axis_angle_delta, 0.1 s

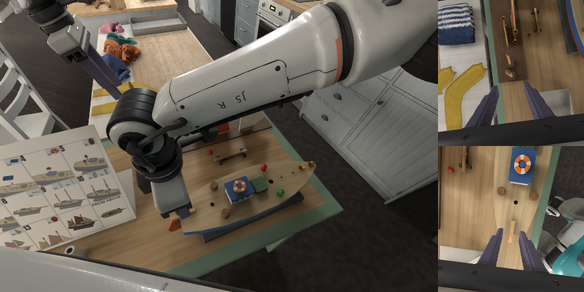R 288 123 168, 2 -2 -100, -86 -52 -1, 36. L 547 377 277, 13 -23 -96, -86 -51 0, 56. Base. Head 9 51. Camera 145 13 572, 62 10 -77, 16 -99 0

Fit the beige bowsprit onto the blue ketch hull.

right position: 2.9 -1.1 1.1; rotation: -0.55 0.84 -0.01 0.2
left position: 0.0 0.0 0.0
